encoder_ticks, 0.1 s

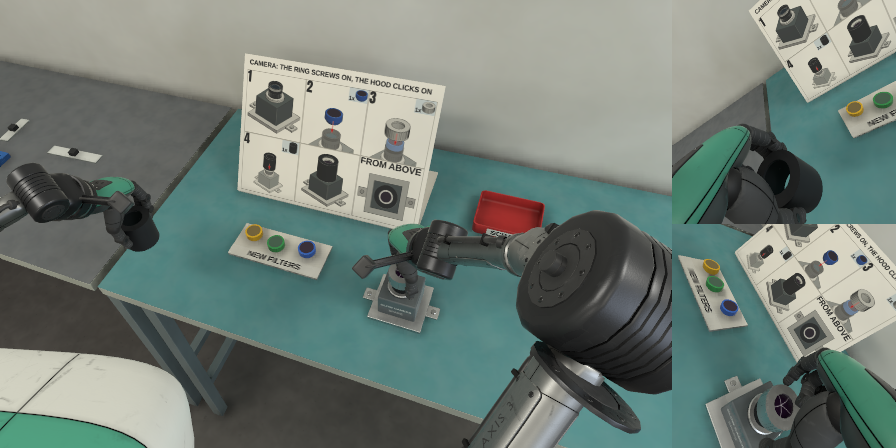R joints -25 146 2 112 81 -7 57, 529 -284 903, 0 -1 -100, 97 22 0, 44, tips 15 7 124, 15 86 126, 7 44 74, -10 40 66, -21 39 59. L joints 99 52 -87 100 67 -64 43, 595 179 972, 0 0 -100, -99 17 0, 49, tips 15 -14 124, 24 -79 126, 6 -78 126, -10 -43 56, -22 -42 51. Torso joints 230. Camera 30 -218 1636, 64 5 -77, 1 -100 -6
1759,3710,2071,3324,2969,1969,2702,44,15,7,124,15,86,126,7,44,74,-10,40,66,-21,39,59,3169,2644,1054,3187,2807,1317,2536,49,15,-14,124,24,-79,126,6,-78,126,-10,-43,56,-22,-42,51,230

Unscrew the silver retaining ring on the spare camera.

1727,3601,2191,3360,2763,1718,2988,44,15,6,124,15,87,126,7,44,74,-10,40,66,-21,39,59,3169,2643,1054,3187,2806,1317,2537,34,19,-55,111,21,-56,121,7,-57,119,-10,-43,56,-22,-42,51,231
